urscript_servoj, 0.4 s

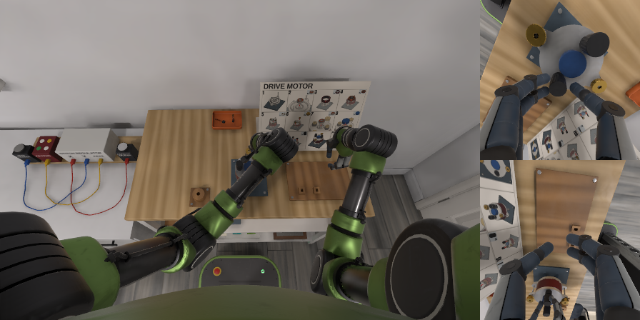R joints 20 -2 120 20 -83 152, 477 -324 1041, 0 0 -100, -98 -22 0, 20, tips 0 -19 145, 12 18 147, -12 18 146. L joints -44 16 90 -40 -94 -109, 490 -73 994, 1 0 -100, 83 55 1, 30, tips 0 24 145, 12 -23 147, -12 -23 147. Torso joints 769. Base. Head 0 62. Camera 98 -2 1755, 47 0 -88, 0 -100 0
servoj([0.3456, -0.0275, 2.0960, 0.3552, -1.4572, 2.6455]) # right
rq_move(216) # right
set_thumb([0.000, -0.019, 0.145]) # right
set_index([0.012, 0.018, 0.147]) # right
set_middle([-0.012, 0.018, 0.146]) # right
servoj([-0.7652, 0.2794, 1.5657, -0.6903, -1.6339, -1.9102]) # left
rq_move(194) # left
set_thumb([0.000, 0.024, 0.145]) # left
set_index([0.012, -0.023, 0.147]) # left
set_middle([-0.012, -0.023, 0.147]) # left
set_torso([0.769])
set_base([0.000, 0.000, 0.0000])
set_head([-0.0006, 1.0825])

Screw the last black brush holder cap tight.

rq_move(214) # right
set_thumb([0.000, -0.020, 0.146]) # right
servoj([-0.7651, 0.2790, 1.5661, -0.6898, -1.6332, -1.9116]) # left
rq_move(219) # left
set_thumb([0.000, 0.017, 0.146]) # left
set_index([0.012, -0.015, 0.147]) # left
set_middle([-0.012, -0.020, 0.146]) # left
